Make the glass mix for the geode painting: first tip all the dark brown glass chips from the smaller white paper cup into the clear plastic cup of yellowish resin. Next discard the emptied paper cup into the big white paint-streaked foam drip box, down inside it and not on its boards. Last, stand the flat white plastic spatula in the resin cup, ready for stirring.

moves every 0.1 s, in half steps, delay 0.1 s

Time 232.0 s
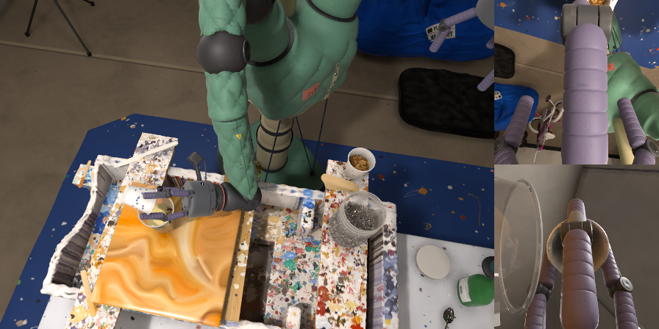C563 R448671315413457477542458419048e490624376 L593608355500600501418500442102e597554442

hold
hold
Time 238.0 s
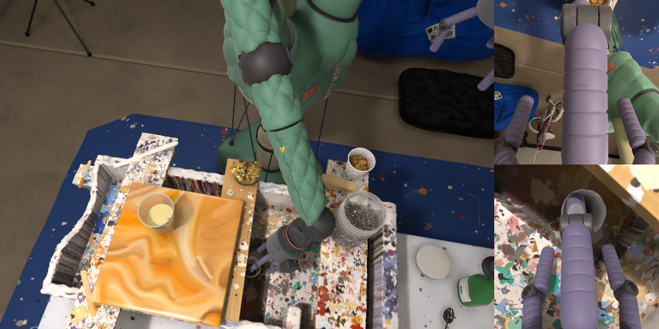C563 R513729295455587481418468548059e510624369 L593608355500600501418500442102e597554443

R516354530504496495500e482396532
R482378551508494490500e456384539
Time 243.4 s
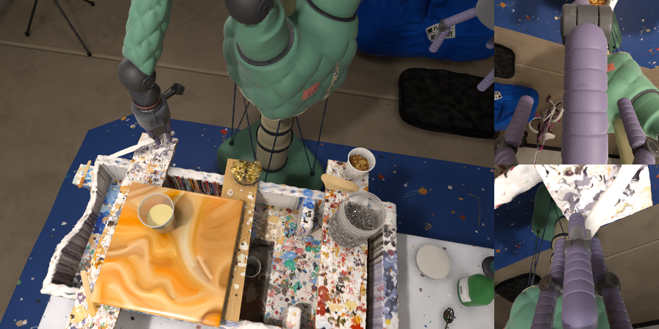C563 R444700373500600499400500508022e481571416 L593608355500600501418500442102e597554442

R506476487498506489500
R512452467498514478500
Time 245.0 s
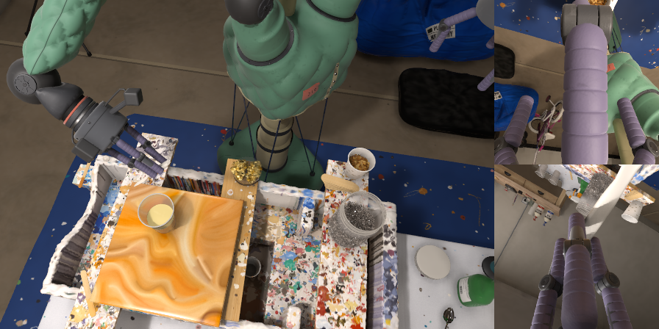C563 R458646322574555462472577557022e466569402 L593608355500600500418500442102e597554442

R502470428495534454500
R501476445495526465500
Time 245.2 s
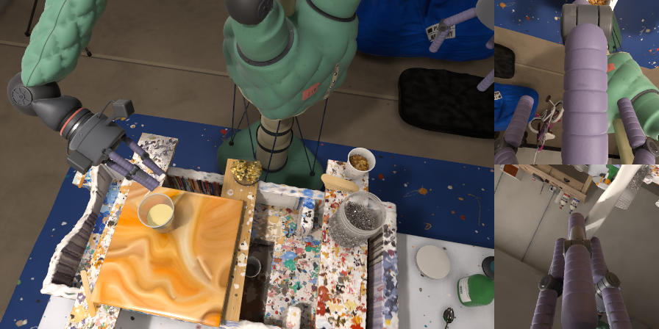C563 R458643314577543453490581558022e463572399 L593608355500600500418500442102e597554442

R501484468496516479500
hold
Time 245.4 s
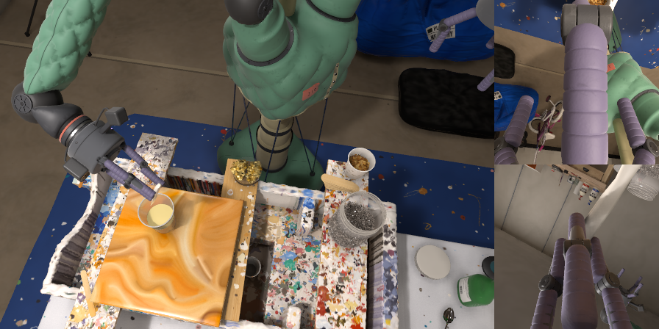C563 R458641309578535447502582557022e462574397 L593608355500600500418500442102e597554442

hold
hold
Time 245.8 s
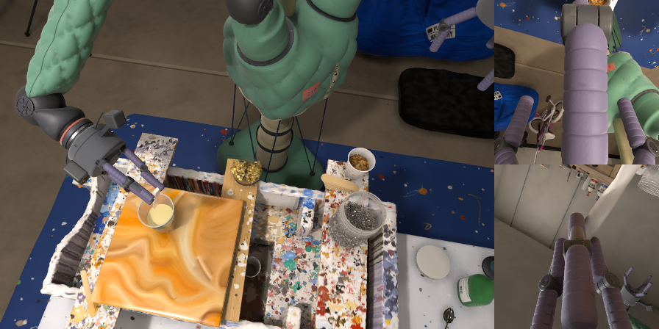C563 R459641308577532445506582557022e461575396 L593608355500600500418500442102e597554442

R502560503502500503500e487536482
R499596506
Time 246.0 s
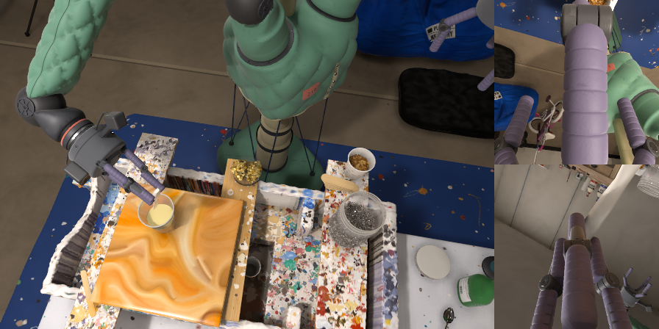C563 R459643308577533445505582557022e461575396 L593608355500600500418500442102e597554442

R495614508
R494608509
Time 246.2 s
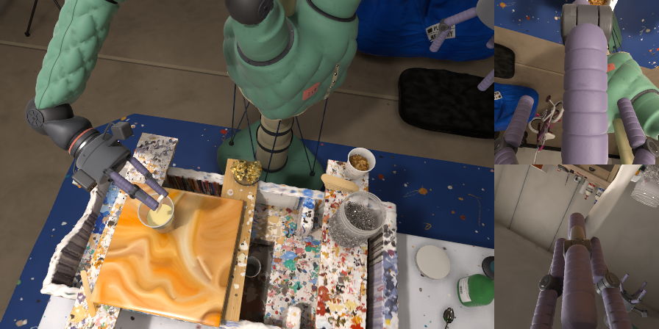C563 R459649308577533446505582557022e460579395 L593608355500600500418500442102e597554442

R495590508
R495566508
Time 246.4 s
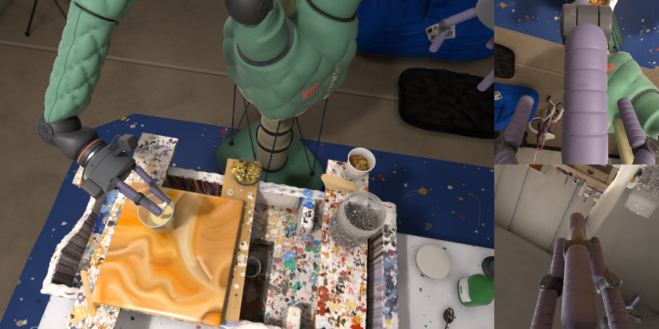C563 R458662309577533446505582558022e457584392 L593608355500600501418500442102e597554442

R497550507
R499530506
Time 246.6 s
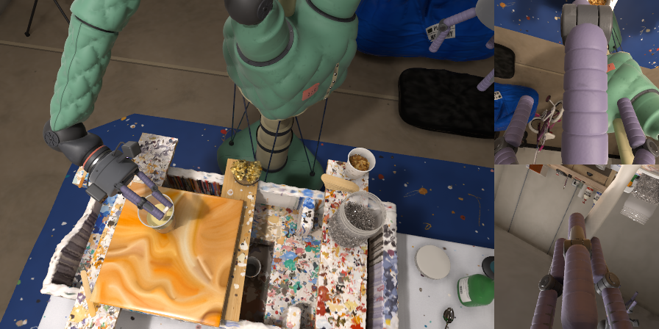C563 R457667309577534446505582557022e455587390 L593608355500600500418500442102e597554442

R500514504
hold
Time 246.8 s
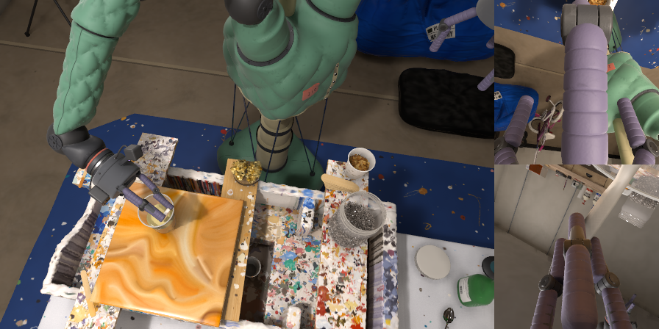C563 R457670309577534446505582557022e454590389 L593608355500600500418500442102e597554442

R500498504
hold
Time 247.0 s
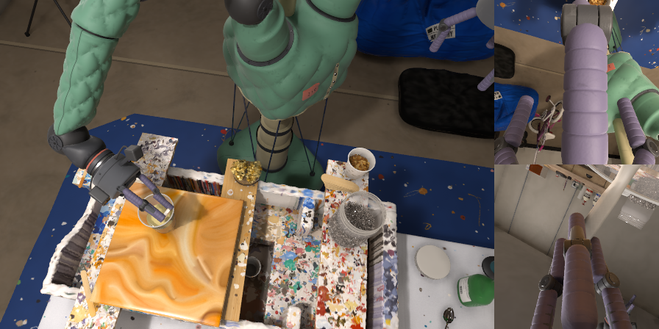C563 R457671309577534446505582558022e454590389 L593608355500600500418500442102e597554442

hold
R502496503502500499523
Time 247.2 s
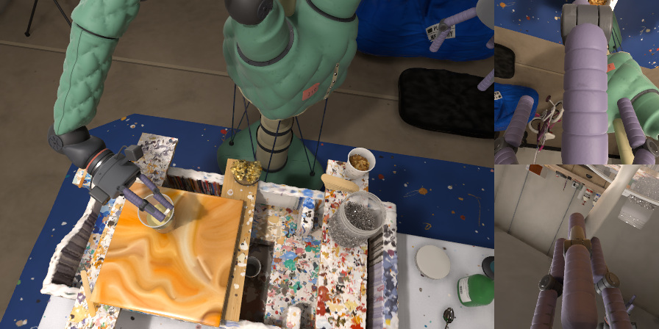C563 R457671309577534446505582558022e454590389 L593608355500600500418500442102e597554442

hold
R501496502
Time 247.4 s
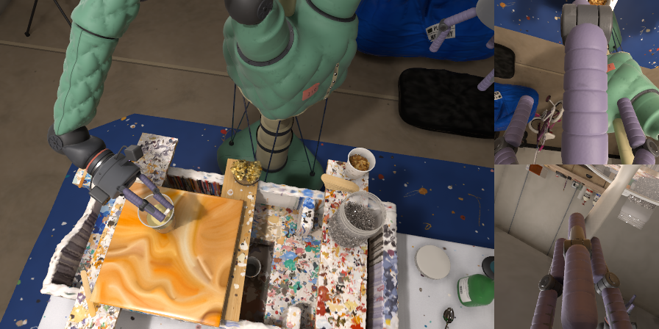C563 R457671309577534446505581558023e454590389 L593608355500600501418500442102e597554442

hold
hold
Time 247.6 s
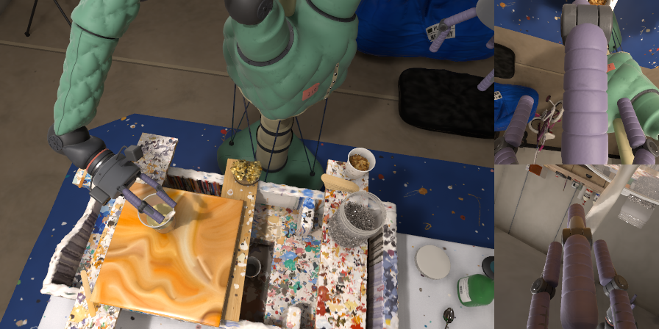C563 R457671309577534446505581558046e454590389 L593608355500600501418500442102e597554442

hold
R500496504
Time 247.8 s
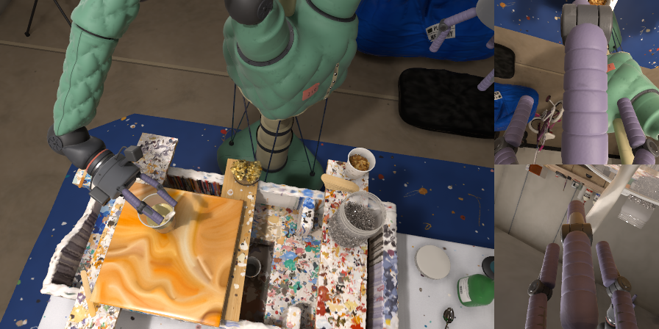C563 R457671309577534446505581558045e454590389 L593608355500600501418500442102e597554442

hold
hold
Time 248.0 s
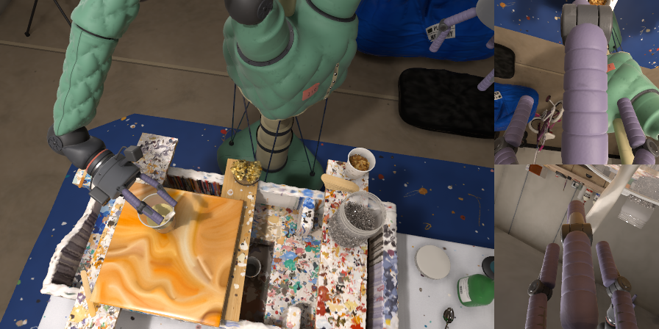C563 R457671309577534446505581558045e454590389 L593608355500600501418500442102e597554442

hold
R497494507
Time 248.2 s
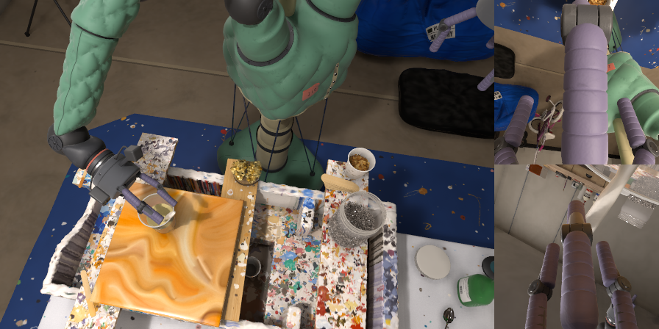C563 R457671309577534446505581558045e454590389 L593608355500600501418500442102e597554442

R478484518
R456470535498500501536
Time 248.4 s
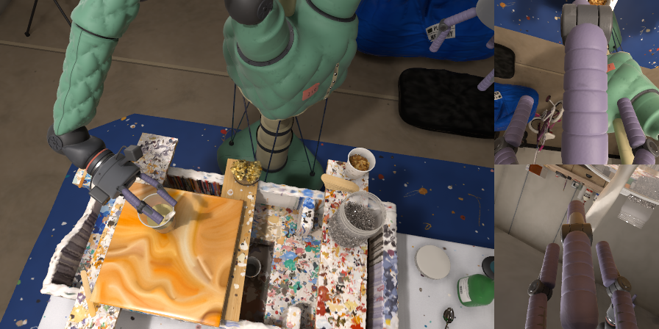C563 R457671309577534446505581558045e454590389 L593608355500600501418500442102e597554442

R435446550
R423426558
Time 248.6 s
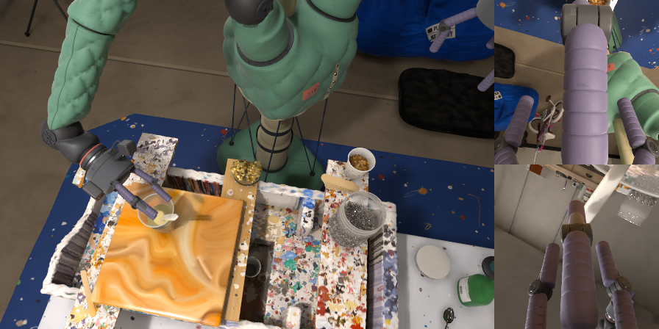C563 R453668312577534446505581558046e453589390 L593608355500600501418500442102e597554442

R423408558
R430402553
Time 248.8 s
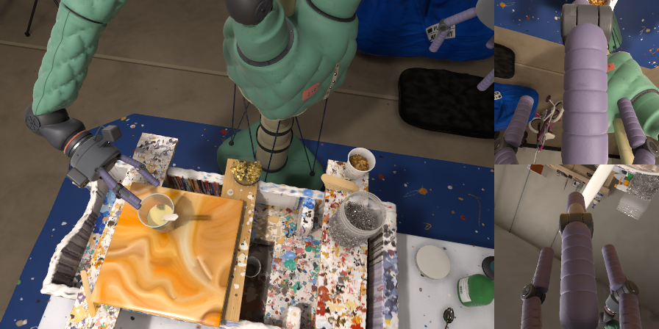C563 R446662317577534445505582558069e452587393 L593608355500600501418500442102e597554442

R445412544
R459430533
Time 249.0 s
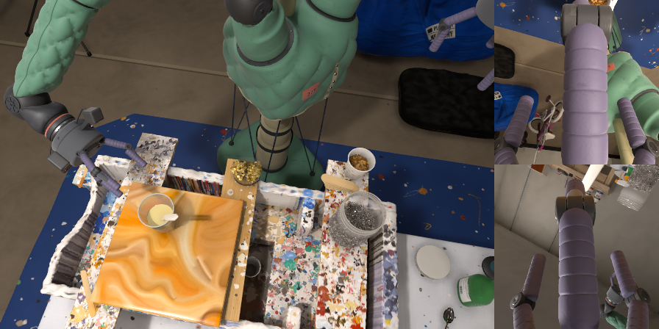C563 R440654321577534445505582558081e452583396 L593608355500600500418500442102e597554442

R478458521
hold
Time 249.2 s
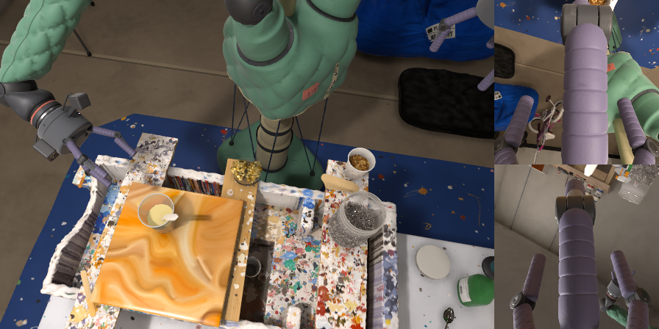C563 R437649323577534446505581558081e452581398 L593608355500600500418500442102e597554442

hold
hold
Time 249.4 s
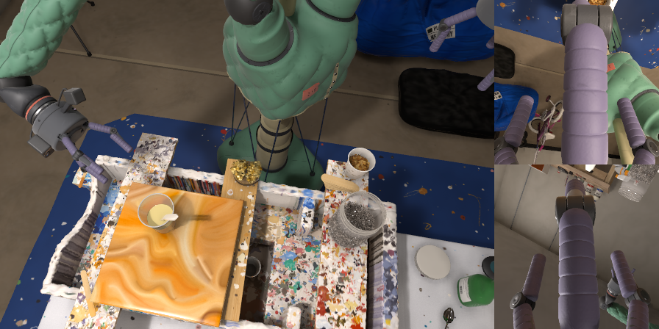C563 R436647324577534446505581558081e452580398 L593608355500600501418500442102e597554442

hold
hold
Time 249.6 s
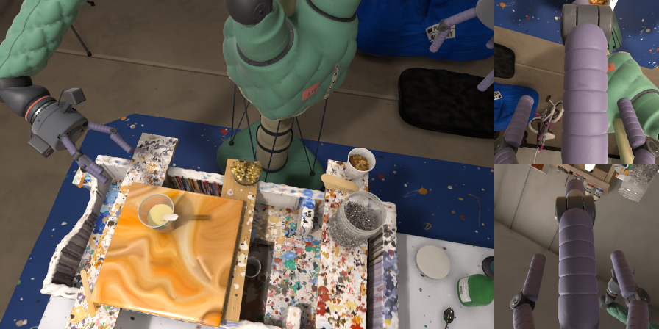C563 R436647324577534446505581558081e452580398 L593608355500600501418500442102e597554442

hold
hold
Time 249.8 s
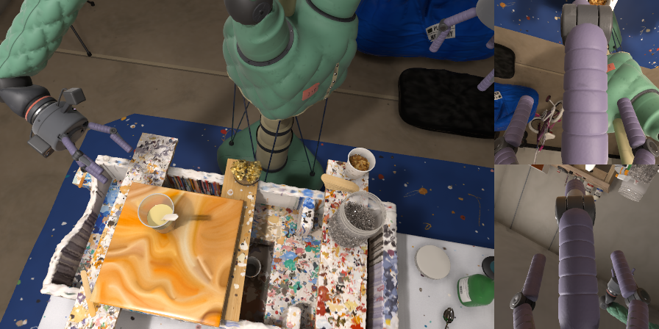C563 R436647324577534446505581558081e452580398 L593608355500600501418500442102e597554442

hold
hold
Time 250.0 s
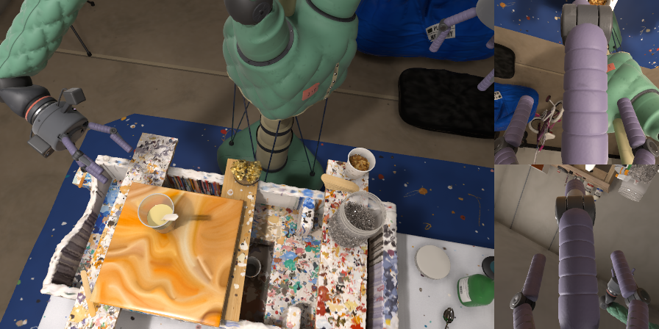C563 R436647324577534446505581558081e452580398 L593608355500600500418500442102e597554442

hold
hold
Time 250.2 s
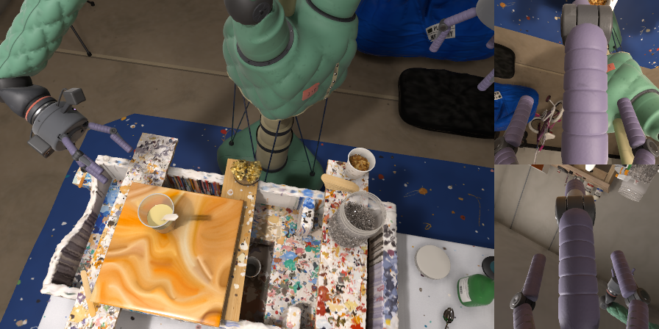C563 R436647324577534446505581558081e452580398 L593608355500600501418500442102e597554442

hold
hold
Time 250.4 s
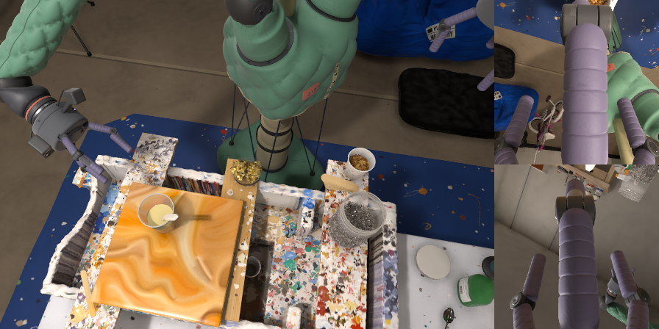C563 R436647324577534446505581558081e452580398 L593608355500600501418500442102e597554442

hold
hold
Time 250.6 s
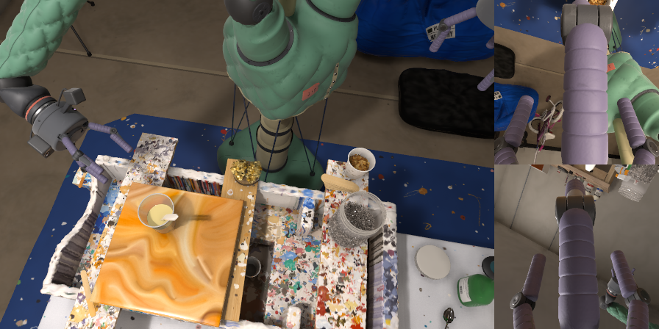C563 R436647324577534446505581558081e452580398 L593608355500600501418500442102e597554442

hold
hold
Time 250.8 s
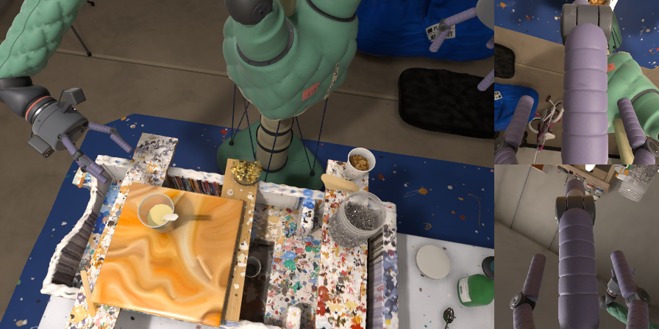C563 R436647324577534446505581558081e452580398 L593608355500600501418500442102e597554442

done
